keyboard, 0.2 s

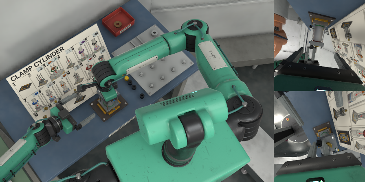R -74 1286 569, 0 100 0, -47 0 88, 20. L -168 1299 537, 72 21 66, -67 0 74, 110. Base. Camera 1436, 4 91 42, 100 -4 0

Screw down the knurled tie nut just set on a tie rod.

R> z15
